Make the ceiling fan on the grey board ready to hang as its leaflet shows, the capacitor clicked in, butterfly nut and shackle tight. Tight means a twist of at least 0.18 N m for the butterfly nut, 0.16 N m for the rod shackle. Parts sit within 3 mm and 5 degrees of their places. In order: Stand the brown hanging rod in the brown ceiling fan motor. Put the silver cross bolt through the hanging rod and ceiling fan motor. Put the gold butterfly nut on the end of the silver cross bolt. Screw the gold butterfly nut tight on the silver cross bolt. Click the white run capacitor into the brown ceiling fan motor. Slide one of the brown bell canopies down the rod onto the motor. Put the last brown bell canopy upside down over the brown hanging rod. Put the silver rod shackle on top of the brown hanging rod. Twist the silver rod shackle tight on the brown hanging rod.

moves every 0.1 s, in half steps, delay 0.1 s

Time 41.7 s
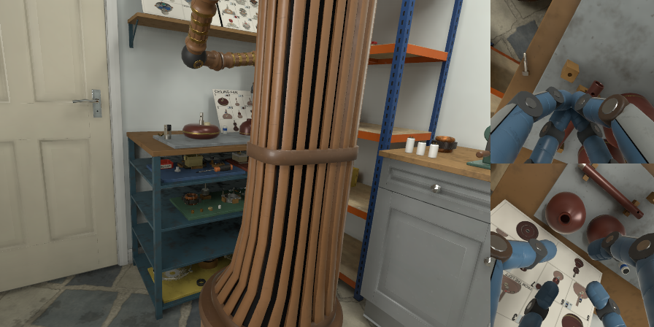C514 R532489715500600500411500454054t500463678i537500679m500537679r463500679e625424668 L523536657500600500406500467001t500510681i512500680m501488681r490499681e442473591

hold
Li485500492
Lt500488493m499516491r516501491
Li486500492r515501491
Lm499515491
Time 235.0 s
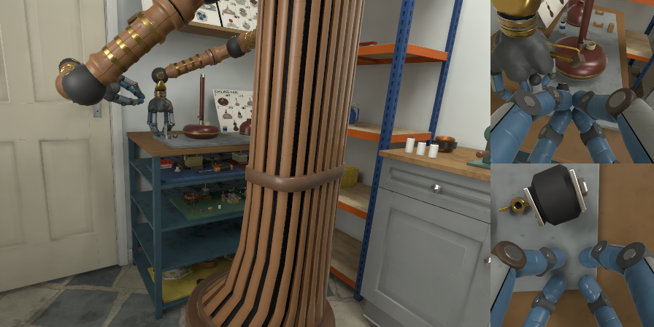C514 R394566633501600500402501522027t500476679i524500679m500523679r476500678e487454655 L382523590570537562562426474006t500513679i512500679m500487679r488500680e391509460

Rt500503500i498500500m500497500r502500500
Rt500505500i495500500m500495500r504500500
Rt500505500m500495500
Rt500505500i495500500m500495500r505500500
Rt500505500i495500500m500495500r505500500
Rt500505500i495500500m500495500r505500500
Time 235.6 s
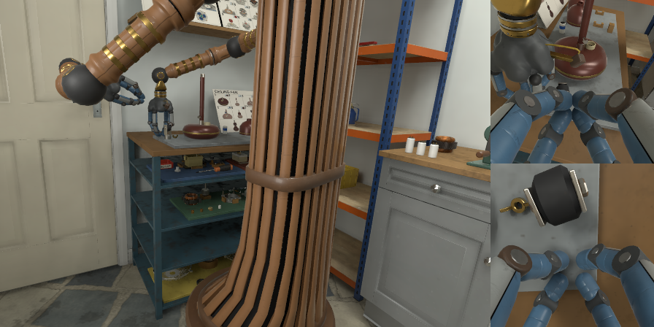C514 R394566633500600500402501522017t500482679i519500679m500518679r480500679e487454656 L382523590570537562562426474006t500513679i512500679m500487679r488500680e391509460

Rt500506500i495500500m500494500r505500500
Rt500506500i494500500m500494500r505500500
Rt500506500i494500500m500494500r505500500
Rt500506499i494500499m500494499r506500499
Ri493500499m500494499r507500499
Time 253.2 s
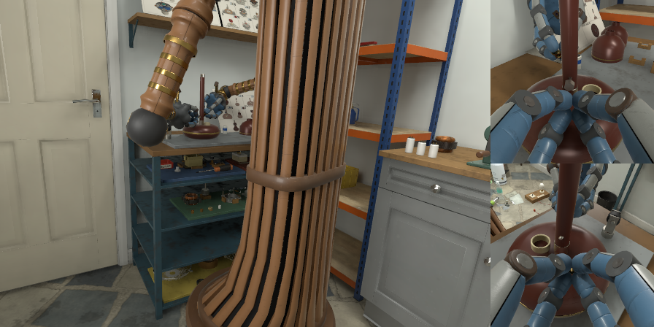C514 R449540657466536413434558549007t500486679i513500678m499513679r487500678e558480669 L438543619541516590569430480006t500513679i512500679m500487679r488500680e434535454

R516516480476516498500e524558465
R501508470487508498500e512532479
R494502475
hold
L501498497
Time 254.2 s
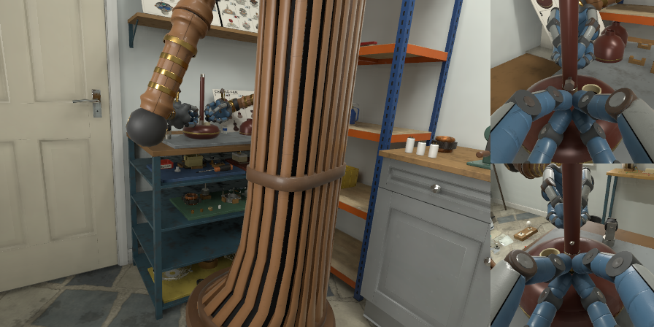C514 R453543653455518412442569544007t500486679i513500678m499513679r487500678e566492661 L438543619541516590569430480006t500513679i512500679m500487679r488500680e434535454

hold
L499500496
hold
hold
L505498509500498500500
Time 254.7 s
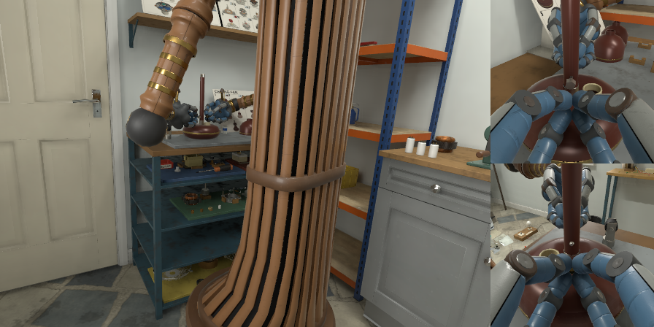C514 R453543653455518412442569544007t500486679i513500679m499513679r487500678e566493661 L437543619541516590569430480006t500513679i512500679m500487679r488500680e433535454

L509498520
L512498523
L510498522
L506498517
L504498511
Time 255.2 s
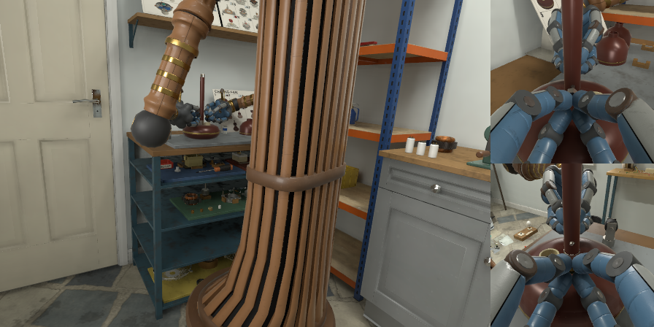C514 R453543653455518412442569544007t500486679i513500679m499513679r487500678e566493661 L439543625541516590569430481006t500513679i512500679m500487679r488500680e435537459

L501498504
L502498499
Ri496502498m502494497r505497498
hold
hold
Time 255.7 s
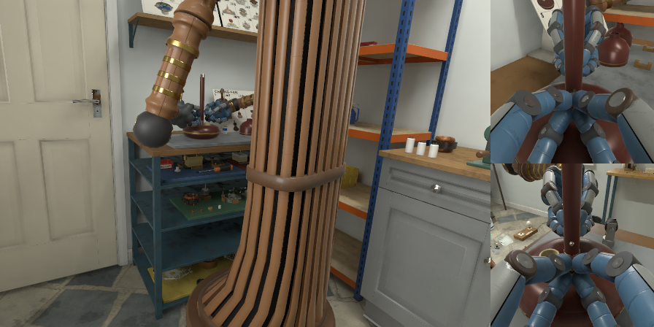C514 R453543653455518412442569544007t500486679i513500679m499513679r487500679e566493661 L440543626541516590569430481006t500513679i512500679m500487679r488500680e436537461

L503498501
L503498503
L504498505
L504498505
L504498505
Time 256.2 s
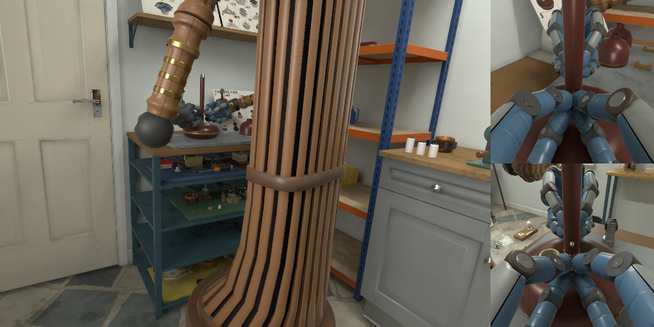C514 R453543653455518412442569544007t500486679i513500679m499513679r487500679e566493661 L440543628541516590569430481006t500513679i512500679m500487679r488500680e436538463

L504498505
L504500507
L506500506
L504500505
L501500496i499500499
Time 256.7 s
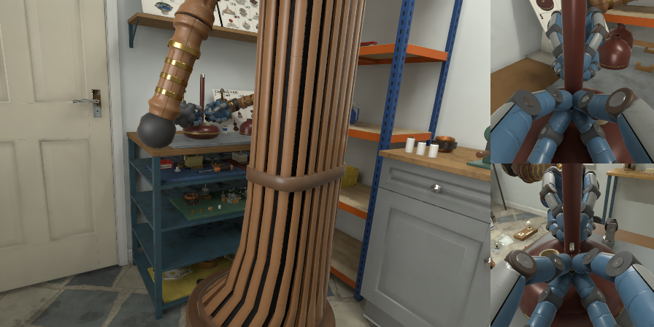C514 R453543653455519412442569544007t500486679i513500679m499513679r487500679e566493661 L441543630541516590569430481006t500513679i512500679m500487679r488500680e437538465

hold
hold
hold
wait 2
Lt500505499i505500499m500496499r495500499
Lt500512499i513500499m500490499r489500499
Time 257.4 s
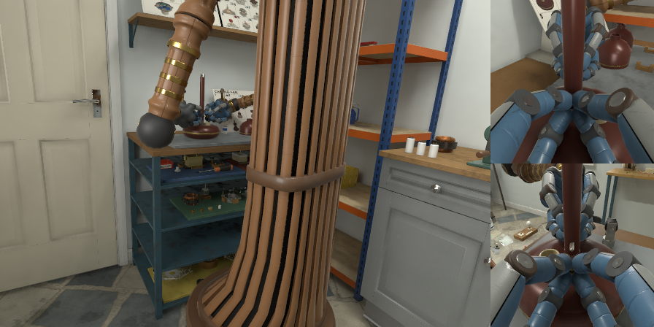C514 R453543653455518413442569544007t500486679i513500679m499513679r487500679e566493661 L441543629541516590569430481006t500513679i512500679m500487679r488500680e437538465

Lt500514499i513500500m500490500
Lt500507500i508500501
L499498496t500501501
hold
Rt500505497m503494496 L499498496r499500500
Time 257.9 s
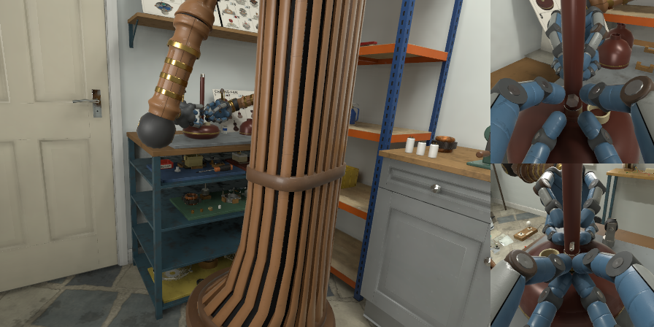C514 R453543653455518413442569544007t500486679i513500679m499513679r487500679e566493661 L441543630541516590569430481028t500525679i524500679m500477679r477500679e437538465

L498498494
L498498494498500501500
L501498496496500501500
L501498497494500502500
L502500499495500504500
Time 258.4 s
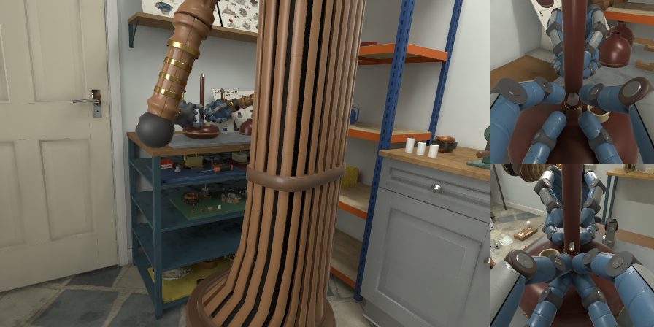C514 R453543653455518412442569544006t500487678i513500679m500513678r487500679e566493661 L441543629540518590570430483028t500524679i524500679m500476679r476500679e436538464

L503500501495500504500
L503500501494500502500
L502500499494500502500
L502500499494500502500
L503500501494500502500
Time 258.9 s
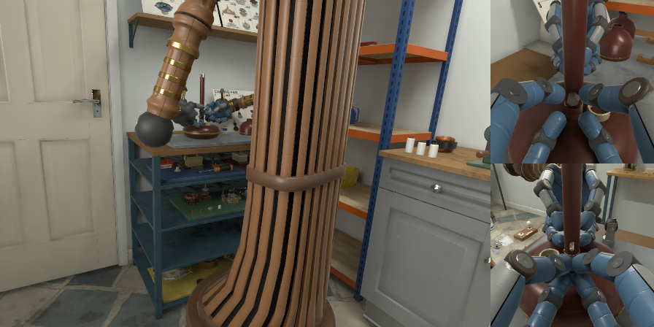C514 R453543653455518412442569544006t500487678i513500679m500513678r487500679e566493661 L441544630540524588571431486028t500524679i524500679m500476679r476500679e435538466

L503500501495500504500
L502502499495500504500
L504502499496500501500
L502502499498500501500
Lr499499501
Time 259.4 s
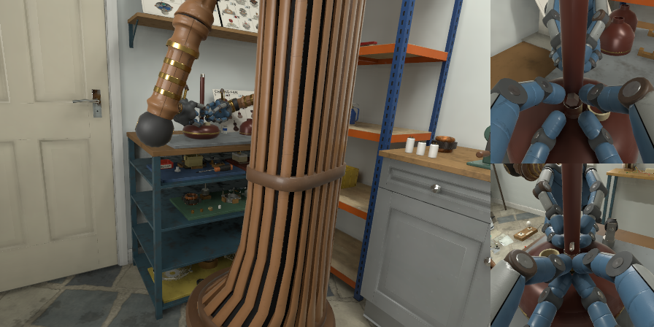C514 R453543653455518412442569544006t500487678i513500679m500513678r487500679e566493661 L442544631540529587573432489027t500524679i524500679m501477679r477501678e435538468

L501500497
Lm498498501r498498501
Lr498498501
Lt500495500i495500500m499504500r504499500
Lm499505500r505499500
Lt500494500i495500500m499505500r506499500
Lt500499500i499500500m500505500r506500500
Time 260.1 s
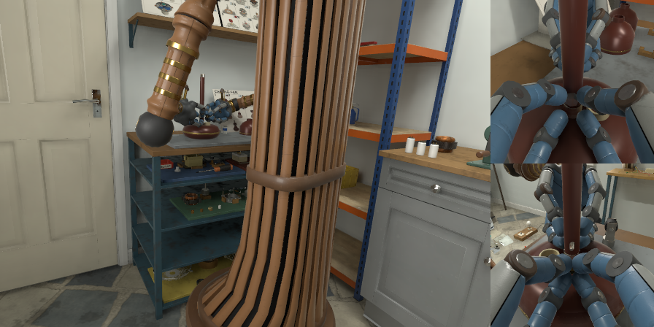C514 R453543653455518412442569544006t500487678i513500679m500513678r487500679e566493661 L442545631540529587573432490020t500520679i521500679m500480679r480500679e435538468

Lt500494497i491500496m500508496r508500496
Lt500483489i475500485m500523485r522500485
Lt500474482i464501474m500533474r532500474
Lm499527479r527499479
Rm502495498r505498497 Lt500475483i463503472m497526479r525497480
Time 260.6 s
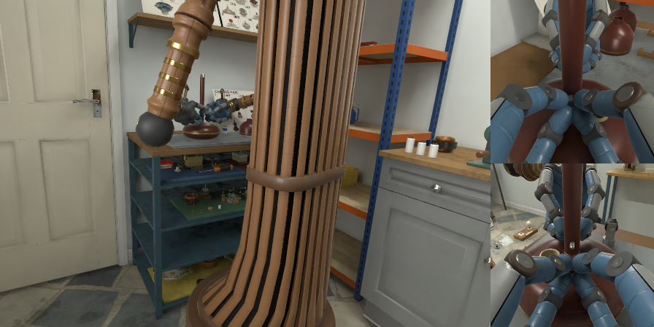C514 R453543653455518413442569544006t500487678i513500679m500513678r487500679e566493661 L442544631540529587573432489003t500516677i517498678m503493672r494503672e435538468

Lt500474482i461504470m497528477r527497478
Li461504469
Lm497528476
hold
R498496494
R496492487
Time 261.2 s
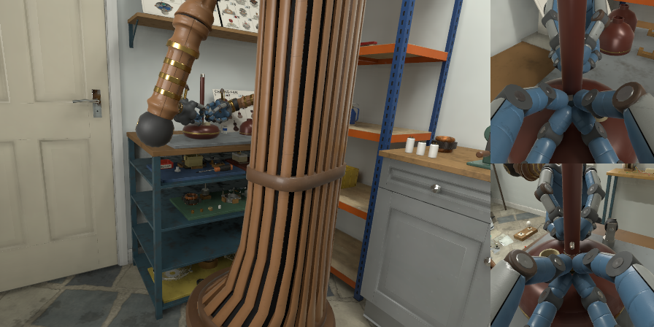C514 R453543653455518413442569544006t500487678i513500679m500513679r487500678e566493661 L442544631540529587573432489003t500516677i517497677m503493672r494503672e435538468

R492492482
R491494480
R492494482 Li461506469m497529475
R494494483
R497496484
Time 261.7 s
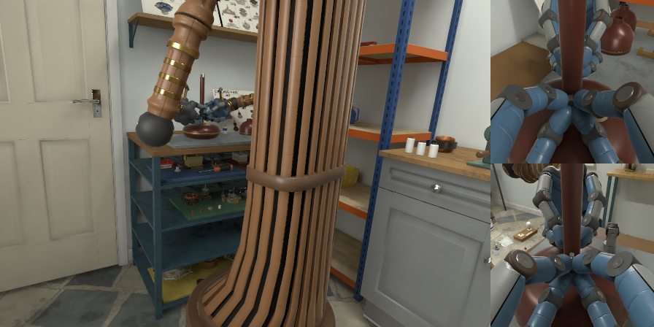C514 R451541649455519412442569544006t500487678i513500679m500513679r487500678e567493661 L442544631540529587573432489003t500516677i517498677m503493672r494504672e435538468

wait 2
R499498498
hold
Lt500475483i461507469m497530474
R498498494
Rt500504498m502494497
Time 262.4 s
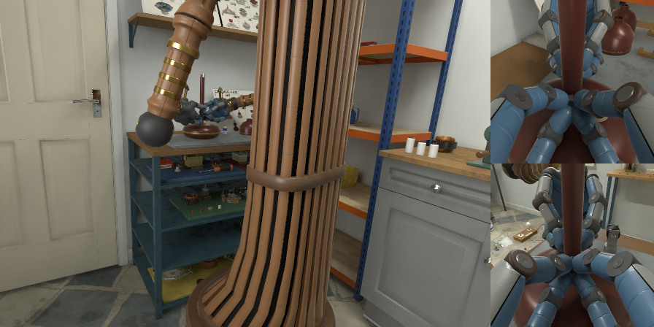C514 R450541648455518413442569544006t500487678i513500679m500513679r487500678e568494660 L442544631540529587573432489003t500516677i517498678m503493672r494504672e435538468

R497500492
R497500492
R497498492
R497498491
R497498491
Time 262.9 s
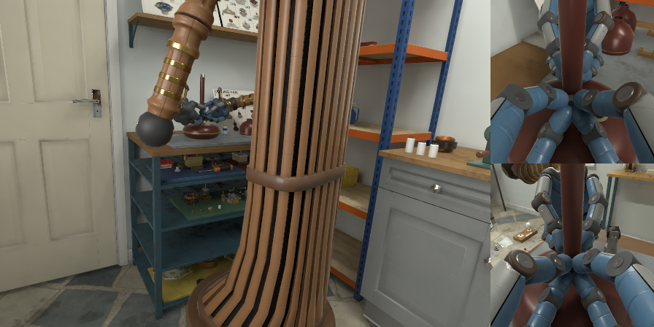C514 R450541646455518412442569544006t500487678i513500679m500513679r487500678e567494660 L442544631540529587573432489003t500516677i517498678m503493672r494504672e435538468

R497498491
R499498490
R499498490 Li461508469m497530473
R499498498 L501498497
hold
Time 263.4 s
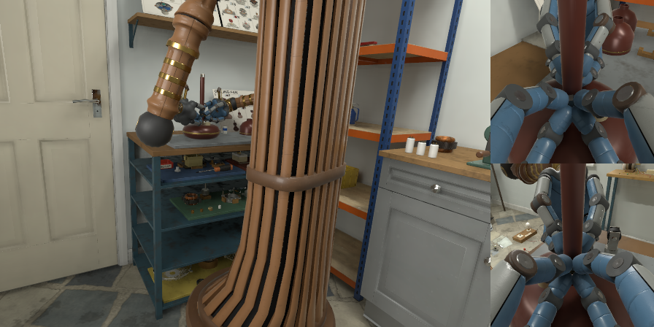C514 R449542645455518413442569544006t500487678i513500678m499513679r487501679e568495659 L442544631540529587573432489003t500516677i517498678m503493672r494504672e435538468

R501498496
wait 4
Li461509469m498531472
R500498494
hold
R498498494m503493496
hold
R499498492499500496500
R500498494497502491500
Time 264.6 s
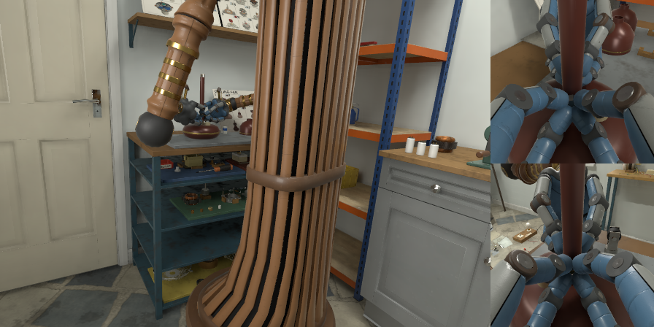C514 R449542645455518413443569544006t500487678i513500678m499513679r487501679e568495659 L442544631540529587573432490003t500516677i517498678m503493672r494504672e435538468

R500498494493504485500
R499498492489504480500
R498498494487504475500
R498498494486506471500
R499498492487506475500
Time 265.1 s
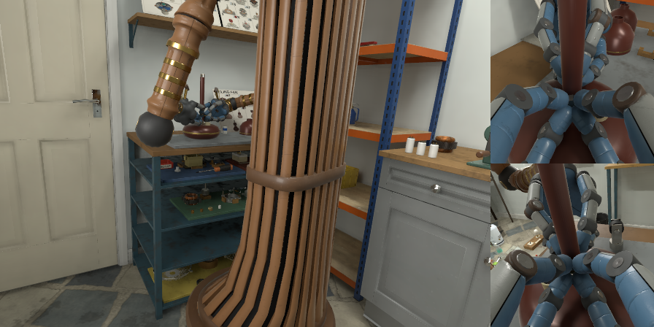C514 R449542645455519413458582539006t500487678i514500679m500513679r487501679e568493661 L442544631540529587573432490003t500516677i517498677m503493672r494504672e435538468

R500498494493502485500 Li461510469m498531470
R498498494 Lt500476484m498532470r527495477
hold
Lr527496477
R497498492503500495500
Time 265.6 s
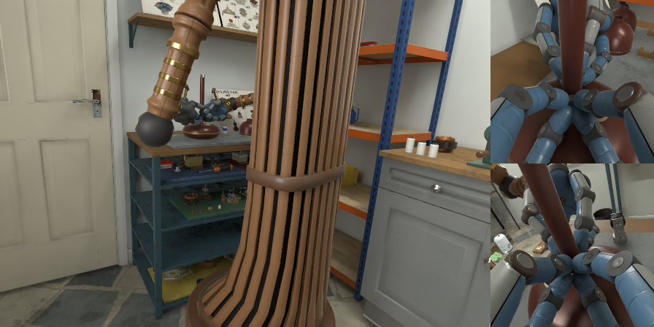C514 R449542645455519412466587536006t500487678i514500679m500513679r487501678e567492661 L442544631540529587573432490003t500516677i517498678m503493672r494504672e435538468

R494498494504496482500e484486510
R491500492506498466500e479476518
R493500492504506454500
R497498492497514446500
R497498492489520442500t500504498i495503498m501493496r505496498
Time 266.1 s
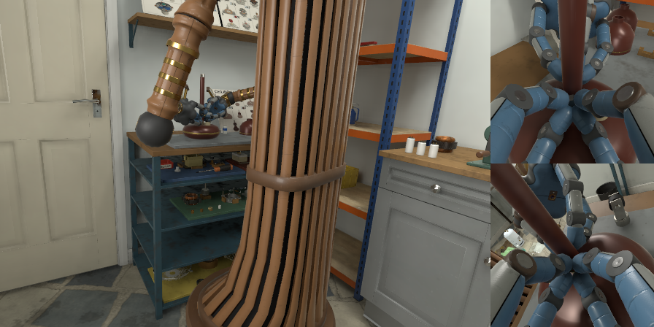C514 R448541645461532414492592537006t500487678i514500679m500513679r487501678e566486665 L442544631539529587573432490003t500516677i517499677m503493672r494504672e435538468

R496500495488518451500
R496502495493510473500
Lt500475483i462511470
R497502492
hold
hold
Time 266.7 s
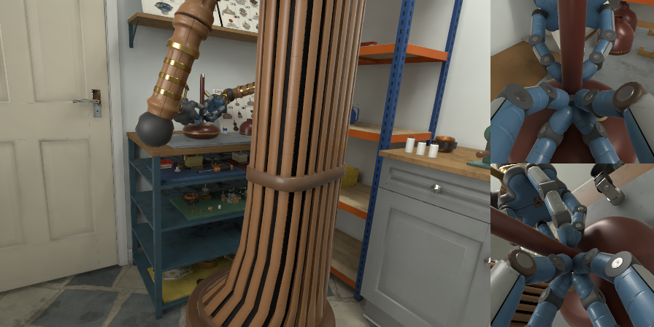C514 R448541645462536415522593530006t500487678i513500679m499513678r487501679e566479669 L442544631539529587573432490003t500516677i517499677m503493672r494504672e435538468

R498502494
R499502496
R499502498
hold
hold
Ri494503497m502495497 Lt500476484i462511470m498532469
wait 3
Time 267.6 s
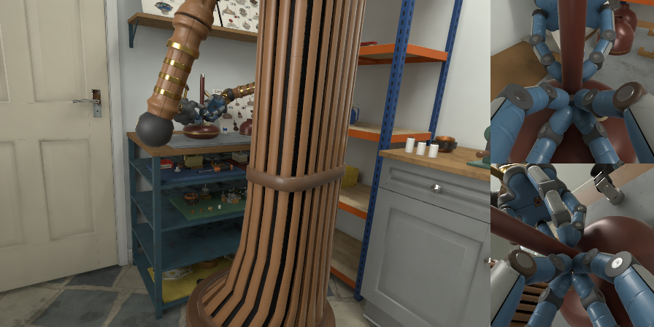C514 R448541646462536415522593530006t500487678i513500679m499512678r487500679e566479669 L442544631539529587573432490003t500517677i517499677m503493672r494504672e435538468

R501500497
R504498499
R504498501
R504500501e495492504
Rm502496498
hold
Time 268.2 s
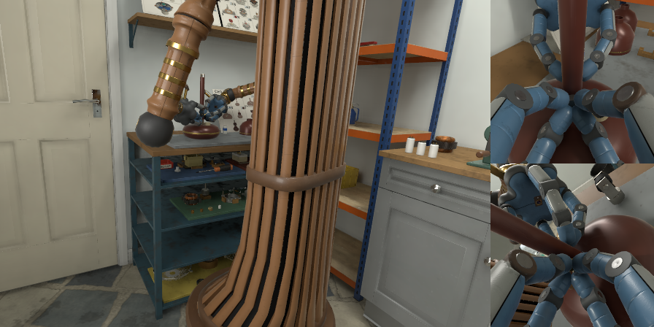C514 R449541646461536415522593530005t500486678i513500679m500512678r487500679e567478669 L442544631540529587573432490003t500517677i517499677m503493672r494504672e435538468

Lt500476485i463512471
hold
Ri494503496m502497499r506497496
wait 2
R498502494483512470500t500502499i497502498m501499499r503498498 Lt500477485i464513471r527496478
R494504489465526440500t500499500i500500501m500500499r500500501
R492502488460528431500i501500501m500501500r499500501e484514495
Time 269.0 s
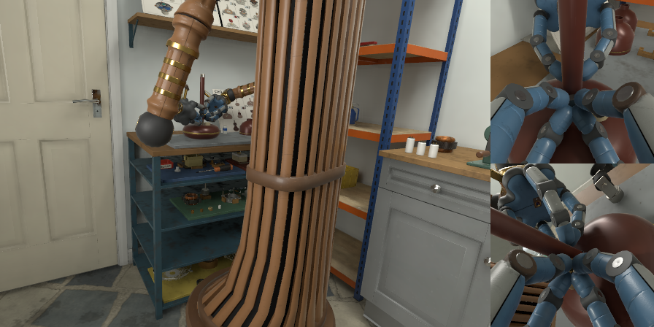C514 R449542646461536415531592524005t500486678i513500678m500511678r487500679e566477669 L442544631540529587573432490004t500517678i517499677m503493672r494504672e435538468

R494502489460528431500t500498500i502500500m500502500r498500500e492544482
R497502492466528429500t500498500m500502500r499499499e498528488
R500498494472526429500
R501496496474526429500i501502500
R501498496476528428500i501503500m500501500r500496500
